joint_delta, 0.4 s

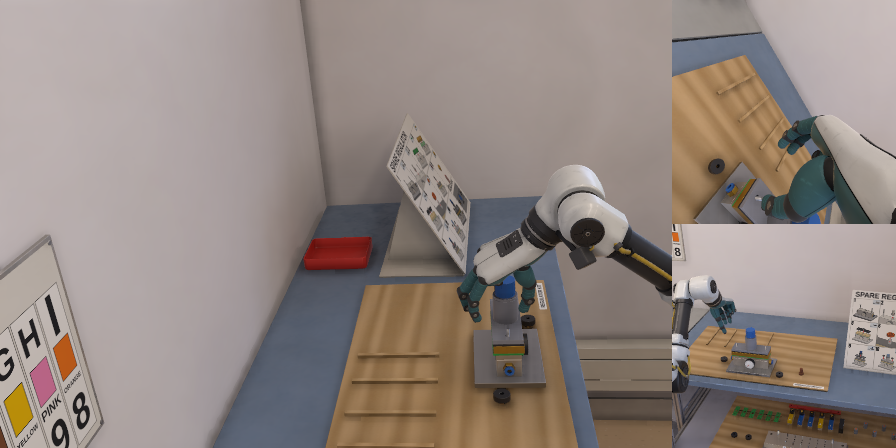R joints 29 2 103 -10 -91 -11, 549 -289 171, 2 -28 -96, 100 4 1, 60, tips 15 9 125, 24 84 125, 6 85 125, -10 40 66, -22 39 60. Torso joints 355. Base. Camera 737 746 776, 4 -92 -39, -99 0 -12

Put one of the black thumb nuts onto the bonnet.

R434444421422658461501t500500500i500500500m500500500r500500500l500500500 B500500500
